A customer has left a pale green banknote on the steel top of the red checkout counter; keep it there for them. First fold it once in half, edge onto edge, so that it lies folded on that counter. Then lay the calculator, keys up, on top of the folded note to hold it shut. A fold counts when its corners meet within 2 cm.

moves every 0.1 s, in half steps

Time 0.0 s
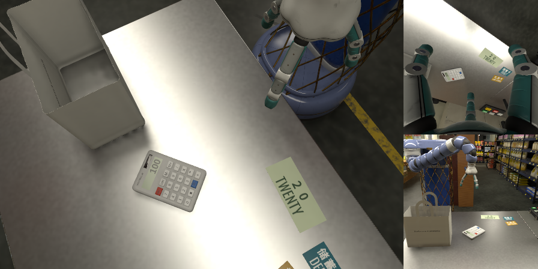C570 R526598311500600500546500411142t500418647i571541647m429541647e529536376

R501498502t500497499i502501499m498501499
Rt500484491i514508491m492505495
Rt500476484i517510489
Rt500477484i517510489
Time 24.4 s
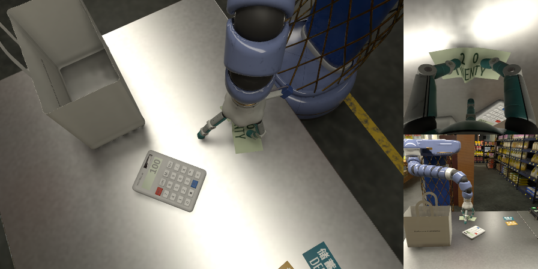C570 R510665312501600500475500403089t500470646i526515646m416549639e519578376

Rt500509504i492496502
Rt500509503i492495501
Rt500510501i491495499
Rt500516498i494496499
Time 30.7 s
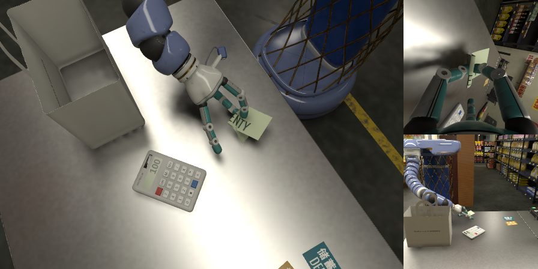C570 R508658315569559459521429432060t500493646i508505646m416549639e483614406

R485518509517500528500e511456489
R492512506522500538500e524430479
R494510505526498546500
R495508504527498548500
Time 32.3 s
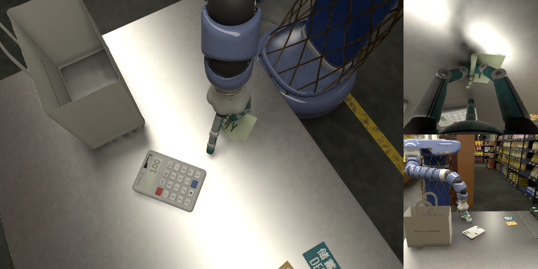C570 R503665317504600498553496415059t500494645i508507646m416549639e510581383

hold
Rt500489499i509503499
Rt500489500
Rt500487501i510504501
Rt500485501i509505502
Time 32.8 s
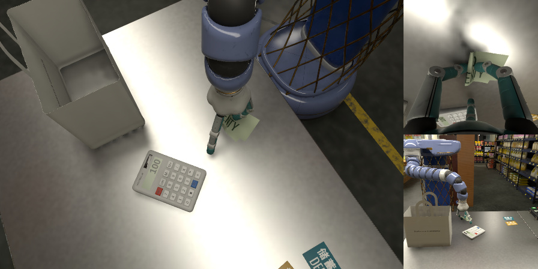C570 R503666317504600498553496415070t500485644i515509645m416549639e510581383

R503500500t500484501
Rt500483501
Rt500479502
Rt500481503
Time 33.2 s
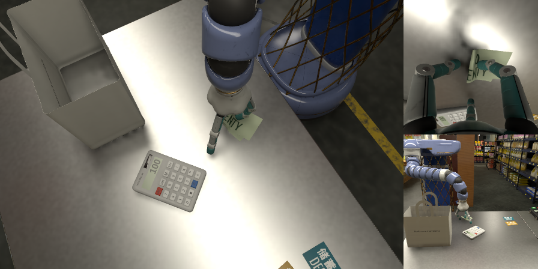C570 R503665317504600498553496415086t500467645i520512646m416549639e510581383

Rt500488504
Rt500500505
Rt500502504
hold
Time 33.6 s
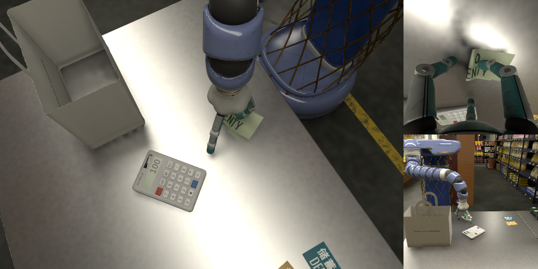C570 R503665318503600498553497415090t500462649i521512647m416549639e511580383

hold
hold
R501498502
R500482503499500498500
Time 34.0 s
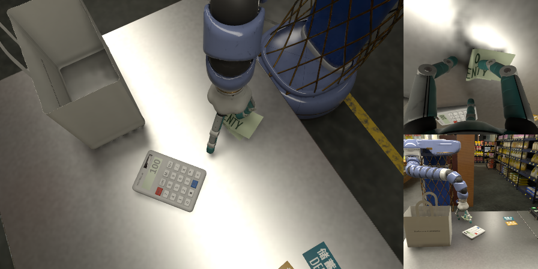C570 R503664318503600499553497415090t500463650i521512647m416549639e511580382

R498460507498494501500
R496440508500484503500t500500501
R497436510500462503500
R498442507501442502500
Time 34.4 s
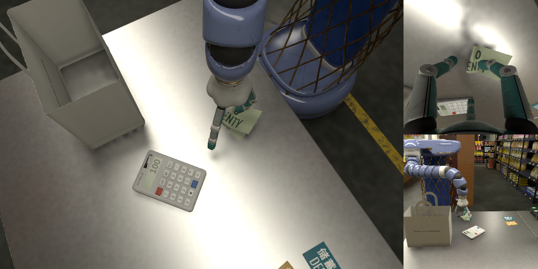C570 R503656319502600499561498420090t500463651i521512647m416549639e510575384

R501460504501428502500
R506476501500424503500
R508488501500424503500
R510490500501424502500
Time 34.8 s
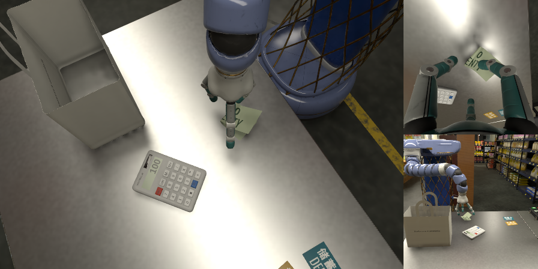C570 R503651319501600499589499454090t500463651i521513647m416549639e511572385

R510492500501422502500
R512494499501422502500
R513494500501422502500
R513494500500426500500
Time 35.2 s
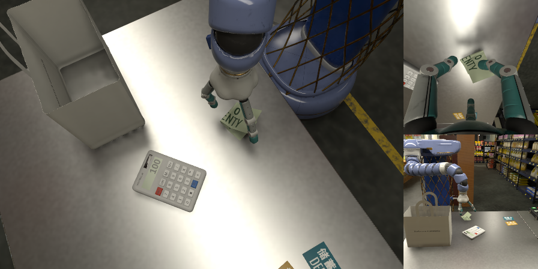C570 R504650319500600500600500500090t500463651i521513647m416549639e512571384

R512494499500436500500
R508496501500450500500
R506498501500470500500
R504498502
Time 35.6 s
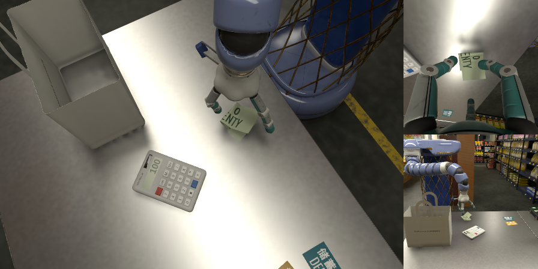C570 R506649318500600500595500532090t500463651i521513647m416549639e513570384

hold
hold
hold
R506506501
R510516500498502501500
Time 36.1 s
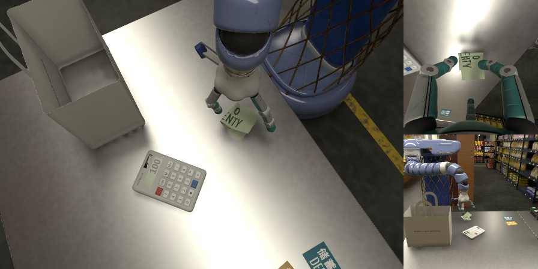C570 R506649318500600500594500534090t500463651i521513647m416549639e513571384

R516528498498506501500
R519536498
R519540495500506500500
R518542494
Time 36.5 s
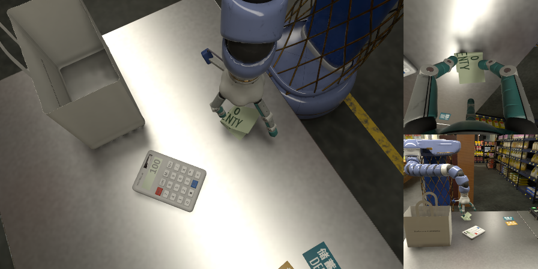C570 R509655318500600500595500531090t500463651i521513647m416549639e515574383

R515544493500504500500
R511542494
R508536494
R505526496
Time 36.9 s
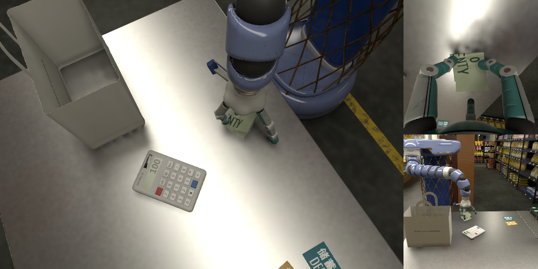C570 R511663317500600501596499529090t500463651i521513647m416549639e517578381

R503516498
hold
hold
hold
